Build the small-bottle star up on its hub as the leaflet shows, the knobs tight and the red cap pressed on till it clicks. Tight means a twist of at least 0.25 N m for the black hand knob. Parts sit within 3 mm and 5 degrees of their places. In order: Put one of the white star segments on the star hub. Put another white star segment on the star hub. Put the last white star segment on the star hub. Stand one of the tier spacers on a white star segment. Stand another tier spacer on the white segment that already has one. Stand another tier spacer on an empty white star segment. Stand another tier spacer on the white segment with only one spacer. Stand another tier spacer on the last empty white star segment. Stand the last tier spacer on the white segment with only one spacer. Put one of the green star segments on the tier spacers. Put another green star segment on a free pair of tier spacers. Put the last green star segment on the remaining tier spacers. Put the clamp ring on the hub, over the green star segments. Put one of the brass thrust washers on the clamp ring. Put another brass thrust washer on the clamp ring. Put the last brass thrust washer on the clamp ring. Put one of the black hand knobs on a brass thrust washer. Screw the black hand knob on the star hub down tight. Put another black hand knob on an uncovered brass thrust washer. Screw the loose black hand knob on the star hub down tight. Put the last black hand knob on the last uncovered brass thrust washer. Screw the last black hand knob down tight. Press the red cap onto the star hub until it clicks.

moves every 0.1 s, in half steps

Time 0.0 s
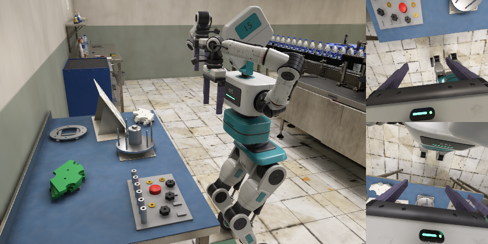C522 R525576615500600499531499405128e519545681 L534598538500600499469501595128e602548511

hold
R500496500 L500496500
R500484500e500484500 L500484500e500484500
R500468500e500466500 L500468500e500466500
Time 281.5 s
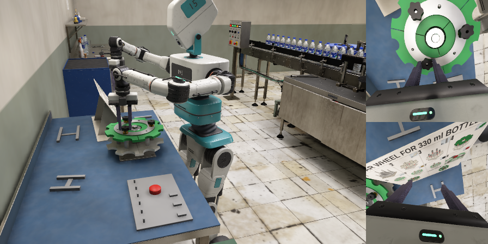C522 R404611668500600500515500599098e432571732 L434633559500600500600500502035e497574520

L500500500500618500500
L500500500500618500500e500500500
L500500500500616500500
L500500500500616500500
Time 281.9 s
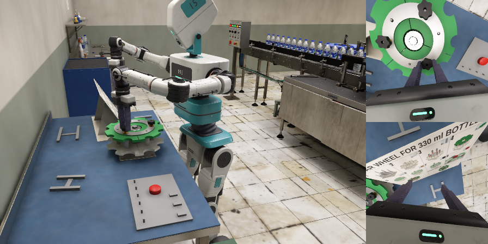C522 R404612668500600500514500599098e432571732 L434633559500600500565500424035e497575520

L500500500500618500500
L500500500500618500500e498498502
L500500500500610500514
L500500500500568502500
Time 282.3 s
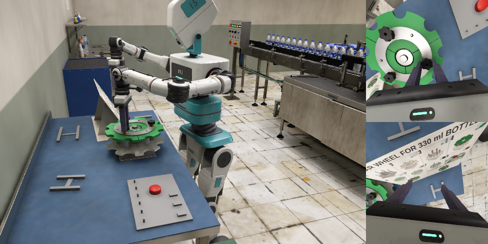C522 R404612668500600500515500599098e432571732 L434633559500600500484500401035e497575520

L500500500500524500500
L500500500500504500500
hold
hold
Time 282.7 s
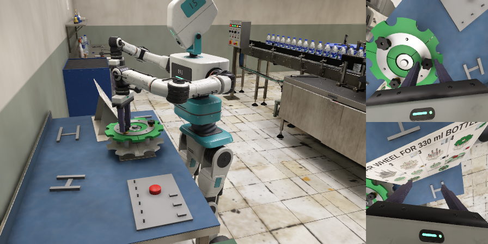C522 R404612668500600500515500599098e432571732 L434633559500600500474500404049e497575520

L500500500500492500500
L500500500500452500500
L500500500500408500500e500498500
L500500500500388500500
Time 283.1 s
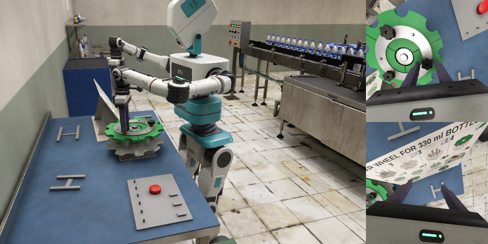C522 R404612668500600500515500599098e432571732 L434633559500600500498500400049e497575520

L500500500500384500500e498494502
L500500500500384500500
L500500500500384500500
L500500500500384500500e500496500
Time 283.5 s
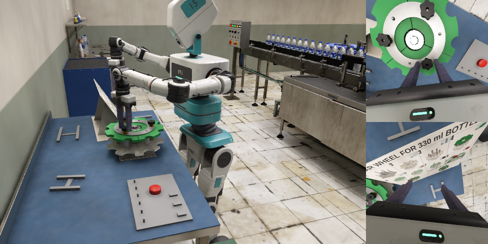C522 R404612668500600500515500599098e432571732 L434633559500600500582500443049e497575520

L500500500500384500500
L500500500500384500500
L500500500500384500500e498494502
L500500500500384498500
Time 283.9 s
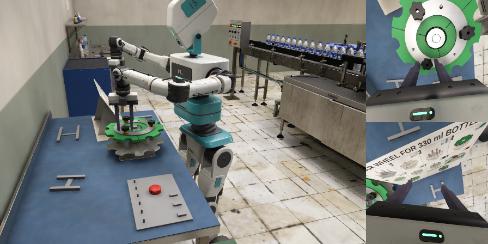C522 R404612668500600500515500599098e432571732 L434633559500600500597500526049e497574520

L500500500500384500500
L500500500500384500500e498496502
L500500500500384500500
L500500500500384500500
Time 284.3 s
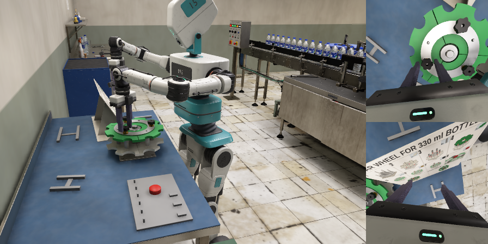C522 R404612668500600500514500599098e432571732 L434633559500600500542500591049e497573520

L500500500500386500500e504494498
L500500500500386500500
L500500500502384500500
L500500500502384500500e500492500
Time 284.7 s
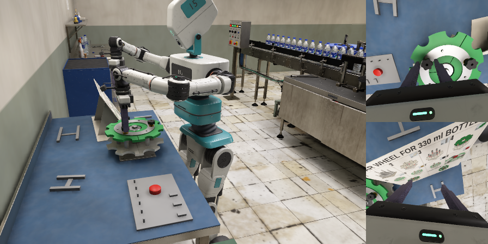C522 R404612668500600500515500599098e432572732 L434633559500600500458500591049e497573520

L500500500500384500500
L500498500500384500500
L502500500500384500500
L500502500500384500500
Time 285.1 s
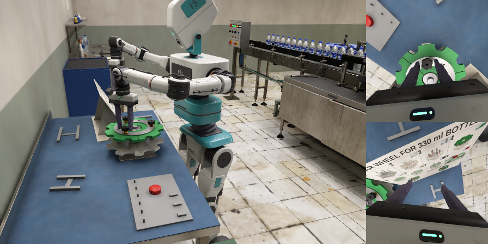C522 R404612668500600500515500599098e432571732 L434633559500600500407500536049e498572520

L500502500500392500460e502490500
L500500500502432500460
L500498500502476500460
L500498500500498500462
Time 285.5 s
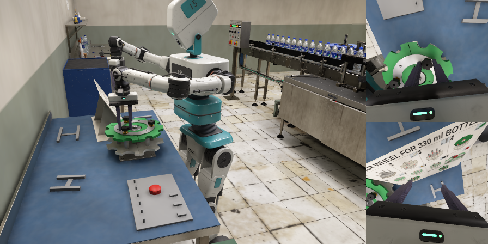C522 R404612668500600500515500599098e432572732 L434633559500600500403500474038e498570520

hold
hold
hold
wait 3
L500498500500548500500
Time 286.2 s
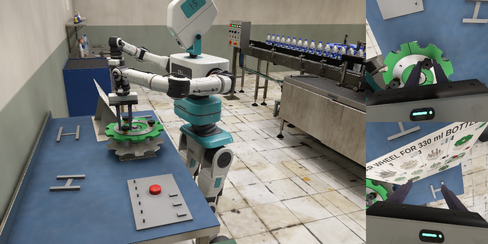C522 R404612668500600500515500599098e432572732 L434633559500600500403500475038e498570520

L500498500500596500500
L500498500500614500500
L500498500500616500500e500500500
L500498500500616500500
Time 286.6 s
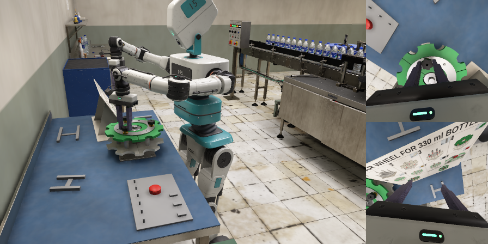C522 R404611668500600500514500599098e432571732 L434633559500600500414500551038e497572520

L500498500500616500500
L500498500500616500500
L500498500500616500500e500500500
L500498500500616500500
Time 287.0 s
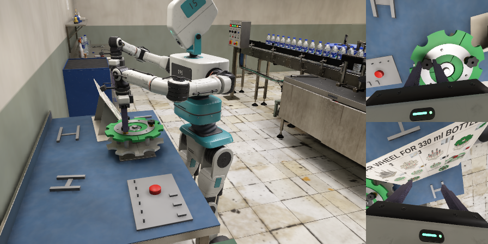C522 R404612668500600500515500599098e432571732 L434634559500600500483500599038e497573520

L500498500500616500500
L500498500500616500500
L500498500500616500500e498498502
L500498500500616500500
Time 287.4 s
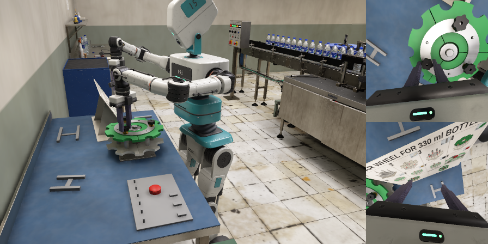C522 R404612668500600500515500599098e432571732 L434634559500600500565500576038e497574520

L500498500500616500500
L500498500500616500500e500500500
L500498500500616500500
L500498500500616500500
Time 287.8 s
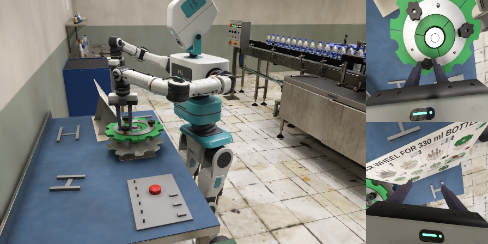C522 R404612668500600500515500599098e432571732 L434634559500600500600500500038e497574520

L500498500500616500500
L500498500500616500500e500498500
L500498500500616500500
L500498500500616500500
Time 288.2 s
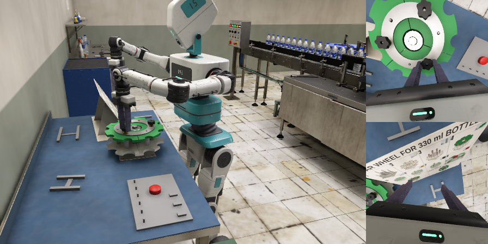C522 R404611668500600500515500599098e432571732 L434634559500600500564500423038e497575520

L500498500500616500500e500496500
L500498500500616500500
L500498500500608500514
L500498500500568500511
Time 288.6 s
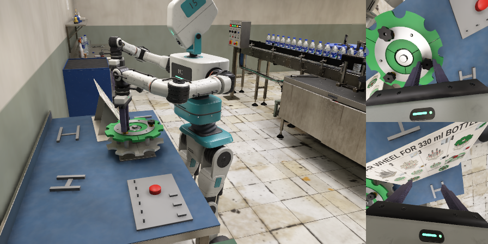C522 R404612668500600500514500599098e432571732 L434634559500600500484500401038e497575520

L500498500500524500500
L500498500500504500500
L500500500500492500500
L500500500500452500500
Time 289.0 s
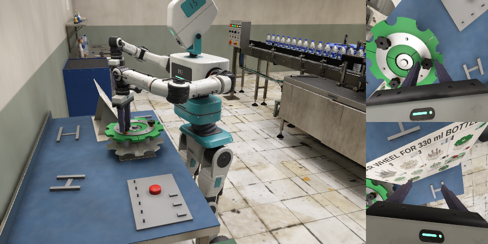C522 R404612668500600500514500599098e432571732 L434633559500600500476500403049e497575520

L500500500500408500500e498496502
L500500500500388500500
L500500502500384500500
L502500500500384500500e500496500
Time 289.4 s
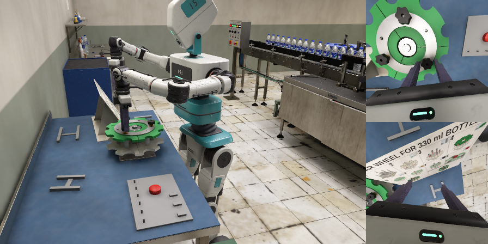C522 R404612668500600500515500599098e432571732 L434633559500600500550500413049e497575520

L502500500500384500500
L500500500500384500500
L500502500500384500500e498496502
L500500500500384500500
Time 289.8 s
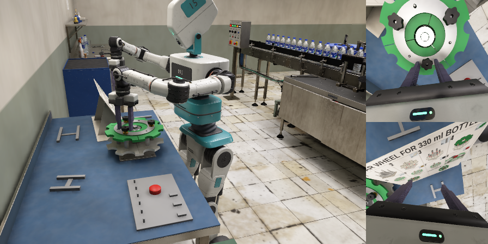C522 R404612668500600500514500599098e432571732 L434633559500600500598500483049e497575520

L500500500500384500500
L500500500502384500500e498494502
L500500500502384500500
L500498498500384500500
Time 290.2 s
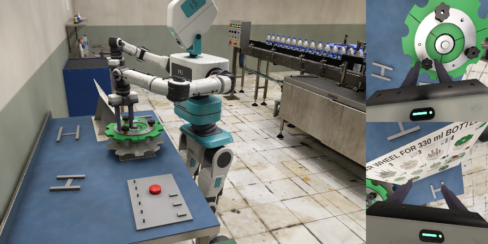C522 R404612668500600500515500599098e432571732 L434633559500600500583500556049e498574520

L500500500500384498500
L500500500500384500500e498496502
L500500500500386500500
L500500500500386500500e504492498
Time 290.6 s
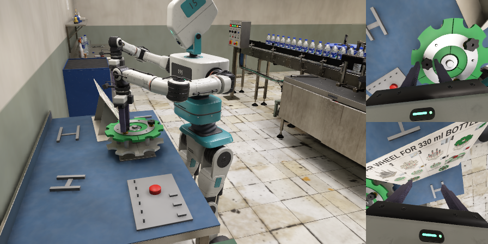C522 R404612668500600500515500599098e432571732 L434633559500600500500500600049e497573520

L500502500500384500500
L500500500500384500500
L500498500502384500500e502494498
L500500500502384500500
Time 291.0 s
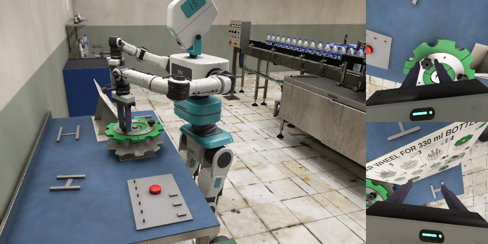C522 R404611668500600500515500599098e432572732 L434633559500600500424500564049e497572520

L500500500500384500500
L500500502500384500500
L500500500500392500460e498492502
L500500500500432500460
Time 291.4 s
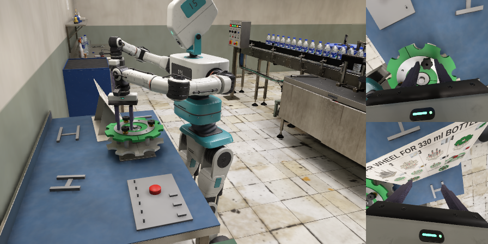C522 R404612668500600500515500599098e432571732 L434633559500600500401500485049e497571520

L500500500500476500460
hold
L500500500500500500490
L500500500500500500490
L500500500500500500490
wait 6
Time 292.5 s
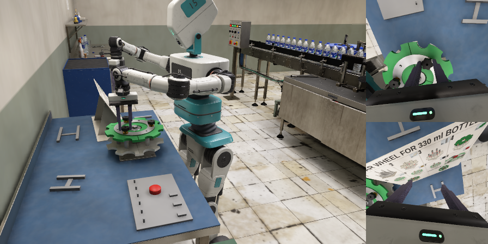C522 R404612668500600500515500599098e432571732 L434633559500600500403500474037e498571520

L500502500
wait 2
L500502500500550500500
L500502500500598500500
L500502500500614500500e502504498
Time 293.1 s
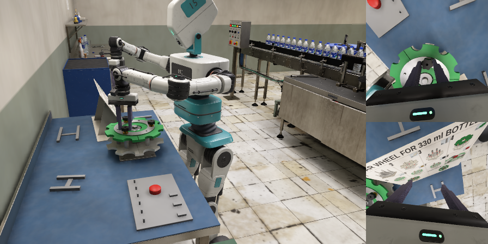C522 R404612668500600500515500599098e432571732 L434633559500600500402500520037e497572520

L500502500500616500500
L500502500500618500500
L500502500500616500500e502502498
L500502500500616500500
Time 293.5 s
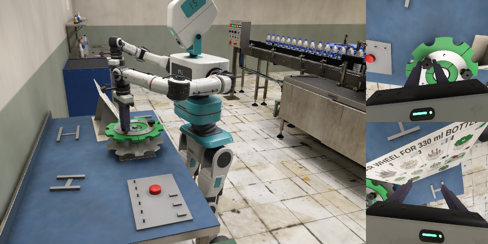C522 R404612668500600500515500599098e432571732 L434633559500600500443500582037e497572520

L500502500500616500500
L500502500500616500500
L500502500500616500500e502502498
L500502500500618500500
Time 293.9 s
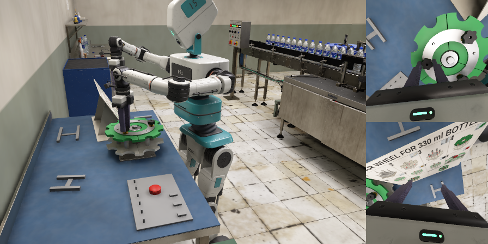C522 R404612668500600500515500599098e432571732 L434633559500600500526500596037e497573520

L500502500500618500500
L500502500500616500500e500502500
L500502500500616500500
L500502500500616500500
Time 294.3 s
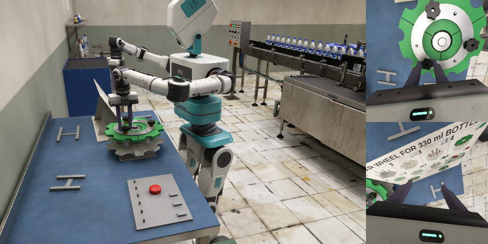C522 R404612668500600500514500599098e432571732 L434633559500600500595500531037e497574520

L500502500500616500500e500502500
L500502500500616500500
L500502500500616500500
L500502500500616500500
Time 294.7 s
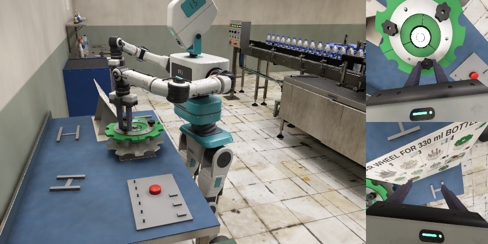C522 R404612668500600500514500599098e432571732 L434634559500600500585500447037e497575520

L500502500500616500500e500502500
L500502500500616500500
L500502500500616500500e498498502
L500502500500616500500
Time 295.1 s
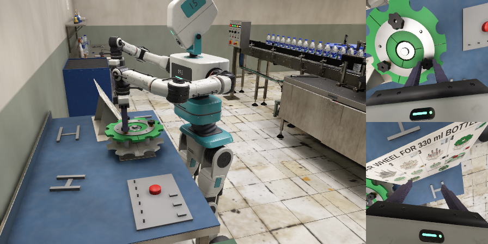C522 R404612668500600500515500599098e432571732 L434634559500600500525500403037e497575520

L500502500500608500514
L500502500500568500512
L500502500500526500500
hold
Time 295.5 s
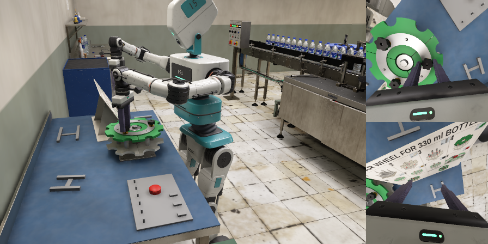C522 R404612668500600500515500599098e432571732 L434634559500600500472500404049e497576520

hold
hold
L500500500500490500500
L500500500500450500500e500494500
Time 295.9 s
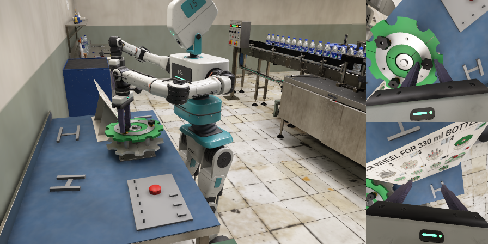C522 R404612668500600500515500599098e432571732 L434634559500600500480500402049e497576520

L500500500500408500500
L500500500500388500500
L500500500500384500500e500496500
L500500500500384500500
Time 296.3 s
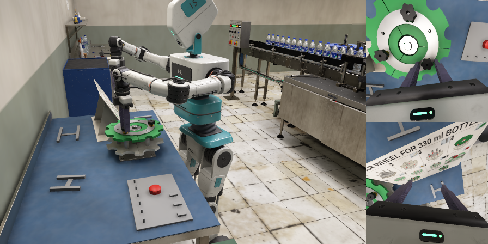C522 R404612668500600500514500599098e432571732 L434634559500600500559500419049e497575520

L500500500500384500500
L500500500500384500500e498496502
L500500500500384500500
L500500500500384500500
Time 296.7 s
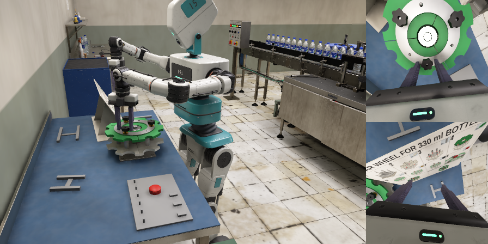C522 R404612668500600500515500599098e432571732 L434634559500600500600500493049e497575520

L500500500500384500500e498494502
L500500500500384500500
L500498500500386500500
L500500500500386498500
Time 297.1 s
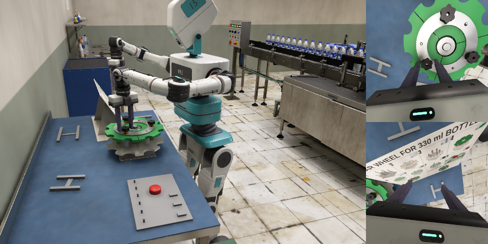C522 R404612668500600500515500599098e432571732 L434634559500600500570500572049e497574520

L500500500500384498500e502494500
L500500500500384500500
L500498500500384500500
L500500500500384500500
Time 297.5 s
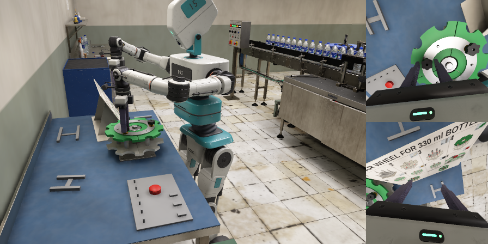C522 R404611668500600500515500599098e432572732 L434634559500600500490500599049e497574520

L500502500500384500500e498492502
L500502500500384500500
L500500500500384500500
L500500500502384500500
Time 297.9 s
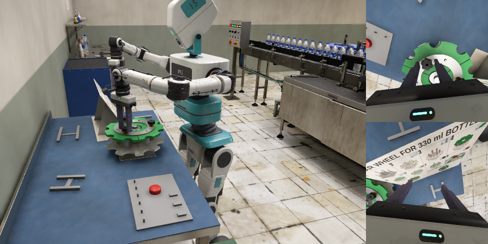C522 R404612668500600500514500599098e432571732 L434634559500600500417500556049e497573520

L500500500502384500500e500492500
L502500500500384500500
L500498500500392500460
L500500500500434500460
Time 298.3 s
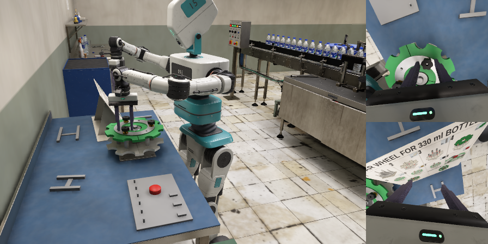C522 R404612668500600500515500599098e432571732 L434634559500600500402500479049e498572520

L500500500500476500460
hold
L500500500
L500500500500502500464
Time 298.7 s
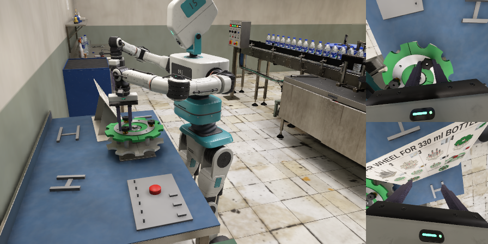C522 R404612668500600500515500599098e432571732 L434634559500600500403500475035e498572520

hold
L500500500500500500500
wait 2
L500500500500548500500
L500500500500596500500e500502500
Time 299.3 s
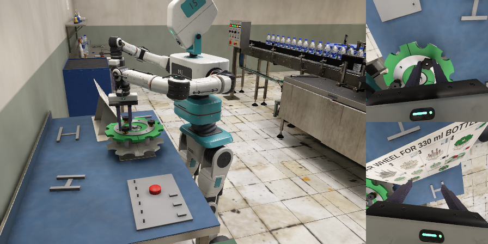C522 R404612668500600500515500599098e432571732 L434634559500600500401500489035e498572520

L500500500500614500500
L500500500500616500500
L500500500500616500500e500500500
L500500500500616500500
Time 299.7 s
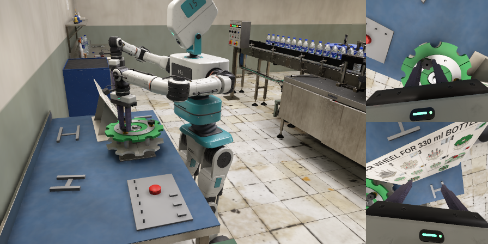C522 R404612668500600500515500599098e432571732 L434634559500600500420500560035e497573520

L500500500500616500500
L500500500500616500500
L500500500500616500500e500502500
L500500500500616500500
